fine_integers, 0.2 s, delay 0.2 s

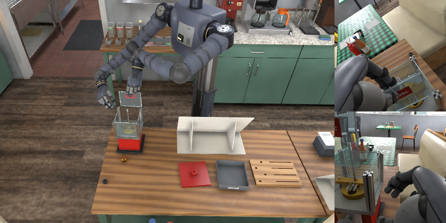R 561 -158 999, -18 65 -74, 79 54 28, 41, tips 15 19 124, 24 75 125, 6 75 125, -10 40 66, -21 39 60. L 509 -28 1136, 15 -13 -98, -72 -70 -2, 0, tips 15 -41 124, 24 -54 125, 7 -54 125, -10 -43 56, -22 -41 51. Base. Camera 1126 972 2000, -51 -56 -65, -75 66 1
56108,-15793,99853,-10795,-23276,-7532,4087,1518,1893,12445,2402,7480,12530,615,7479,12535,-960,3996,6586,-2132,3867,5979,50945,-2834,113560,28273,-11986,2894,0,1550,-4147,12401,2350,-5372,12534,690,-5358,12487,-989,-4279,5569,-2152,-4146,5066,0,0,0

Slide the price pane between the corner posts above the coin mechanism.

56087,-15726,99878,-10794,-23278,-7527,4096,1524,1847,12445,2404,7534,12528,609,7534,12531,-961,3990,6584,-2125,3861,5978,51702,-3549,113246,28330,-11768,3020,0,1827,-6146,11578,2126,-4365,12131,544,-4335,11994,-1002,-4307,5548,-2081,-4068,5117,1,18,1
